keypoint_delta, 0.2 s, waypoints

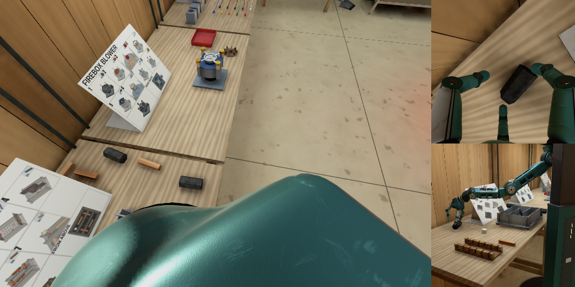R -668 652 -306, -36 93 -8, 91 37 20, 95, tips 0 -37 152, 56 32 152, -57 33 152. Base. Camera 714, 0 86 52, 100 0 0

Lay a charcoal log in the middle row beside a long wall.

R500510500504502501496499499t500500500i500500500m500500500 B500500500
